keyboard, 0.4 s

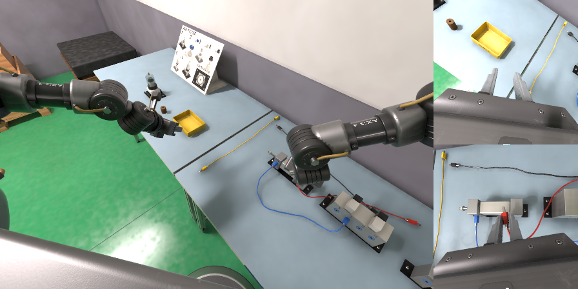R 301 560 345, 33 83 46, 79 2 -61, 14. L -164 496 509, 29 75 59, 90 0 -44, 34. Base. Head 12 50. Camera 673, 0 76 65, 100 0 0

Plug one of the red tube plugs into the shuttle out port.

R> a16 f37 s32 e9 x14
